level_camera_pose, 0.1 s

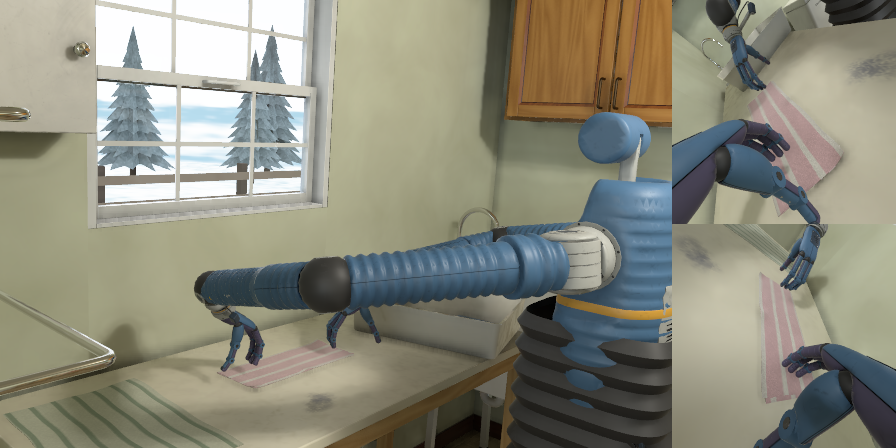R 96 660 1875, 7 100 1, -99 7 -15, 116, tips 15 -27 139, 24 111 142, 6 111 142, -11 111 137. L -223 654 1643, -4 100 -5, -67 -6 -74, 85, tips 15 8 142, 23 -91 142, 6 -91 142, -10 -92 138. Camera 703, 1 16 99, 100 -5 0
R524665719507600501401507485116t500500500i500500500m500500500r500500500 L444664661496600495433494426085t500500500i500500500m500500500r500500500

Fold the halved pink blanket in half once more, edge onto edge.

R525667716507600500400507501116i500499500m500499500 L452664669497600496432496426085i501500500m499500501
